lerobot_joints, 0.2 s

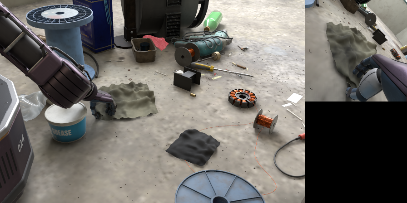R joints -22 44 -7 96 0 -56 82, 315 -425 12, 0 -1 -100, 60 -80 1, 33, tips 13 18 104, 18 64 105, 3 64 105, -10 61 102, -23 63 92. Torso joints 16. Camera -585 -496 636, 84 -10 -54, -11 -99 2
{"j1.pos": -21.8, "j2.pos": 43.9, "j3.pos": -6.5, "j4.pos": 95.7, "j5.pos": -0.3, "j6.pos": -56.3, "j7.pos": 81.9, "grip.pos": 41, "thumb_x.pos": 12.9, "thumb_y.pos": 18.3, "thumb_z.pos": 104.1, "index_x.pos": 17.8, "index_y.pos": 63.6, "index_z.pos": 105.2, "middle_x.pos": 3.2, "middle_y.pos": 63.5, "middle_z.pos": 104.9, "ring_x.pos": -10.4, "ring_y.pos": 61.1, "ring_z.pos": 102.3, "little_x.pos": -23.1, "little_y.pos": 63.2, "little_z.pos": 92.2, "t1.pos": 16.3}

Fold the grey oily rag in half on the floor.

{"j1.pos": -21.7, "j2.pos": 44.0, "j3.pos": -6.6, "j4.pos": 95.3, "j5.pos": 0.1, "j6.pos": -55.9, "j7.pos": 81.7, "grip.pos": 22, "thumb_x.pos": 13.9, "thumb_y.pos": 32.7, "thumb_z.pos": 100.6, "index_x.pos": 17.8, "index_y.pos": 54.8, "index_z.pos": 103.7, "middle_x.pos": 3.2, "middle_y.pos": 59.2, "middle_z.pos": 103.9, "ring_x.pos": -10.4, "ring_y.pos": 59.3, "ring_z.pos": 102.3, "little_x.pos": -23.0, "little_y.pos": 60.8, "little_z.pos": 92.2, "t1.pos": 16.2}
